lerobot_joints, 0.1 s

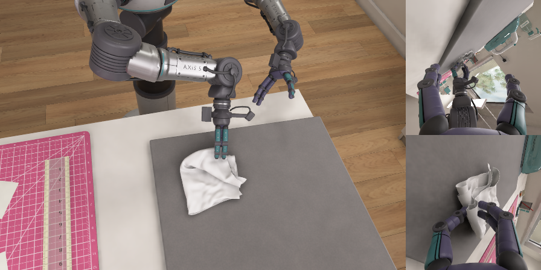R joints 103 45 61 96 -127 -87 117, 428 -311 889, 37 -63 -68, 34 -59 73, 11, tips 0 -12 96, 8 11 97, -8 10 97. L joints 73 1 103 47 132 34 -23, 466 -133 921, 23 -93 -29, 74 -3 67, 83, tips 0 50 95, 8 -49 96, -8 -49 96. Torso joints 272. Camera 583 -679 1510, -28 51 -82, 85 52 3
{"right_j1.pos": 102.5, "right_j2.pos": 45.0, "right_j3.pos": 60.6, "right_j4.pos": 95.8, "right_j5.pos": -127.5, "right_j6.pos": -87.3, "right_j7.pos": 116.6, "right_grip.pos": 13, "right_thumb_x.pos": 0.0, "right_thumb_y.pos": -11.6, "right_thumb_z.pos": 95.9, "right_index_x.pos": 7.6, "right_index_y.pos": 11.4, "right_index_z.pos": 96.9, "right_middle_x.pos": -7.6, "right_middle_y.pos": 9.8, "right_middle_z.pos": 97.2, "left_j1.pos": 73.1, "left_j2.pos": 1.0, "left_j3.pos": 103.3, "left_j4.pos": 46.8, "left_j5.pos": 131.6, "left_j6.pos": 34.3, "left_j7.pos": -23.1, "left_grip.pos": 100, "left_thumb_x.pos": 0.0, "left_thumb_y.pos": 50.1, "left_thumb_z.pos": 95.4, "left_index_x.pos": 7.6, "left_index_y.pos": -49.4, "left_index_z.pos": 96.5, "left_middle_x.pos": -7.6, "left_middle_y.pos": -49.4, "left_middle_z.pos": 96.5, "t1.pos": 272.4}

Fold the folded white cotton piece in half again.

{"right_j1.pos": 102.8, "right_j2.pos": 45.2, "right_j3.pos": 60.6, "right_j4.pos": 96.2, "right_j5.pos": -127.4, "right_j6.pos": -87.5, "right_j7.pos": 116.6, "right_grip.pos": 2, "right_thumb_x.pos": 0.0, "right_thumb_y.pos": -6.6, "right_thumb_z.pos": 95.9, "right_index_x.pos": 7.6, "right_index_y.pos": 6.4, "right_index_z.pos": 96.9, "right_middle_x.pos": -7.6, "right_middle_y.pos": 3.7, "right_middle_z.pos": 97.2, "left_j1.pos": 73.1, "left_j2.pos": 1.0, "left_j3.pos": 103.3, "left_j4.pos": 46.9, "left_j5.pos": 131.6, "left_j6.pos": 34.3, "left_j7.pos": -23.1, "left_grip.pos": 100, "left_thumb_x.pos": 0.0, "left_thumb_y.pos": 50.1, "left_thumb_z.pos": 95.4, "left_index_x.pos": 7.6, "left_index_y.pos": -49.3, "left_index_z.pos": 96.5, "left_middle_x.pos": -7.6, "left_middle_y.pos": -49.3, "left_middle_z.pos": 96.5, "t1.pos": 272.4}
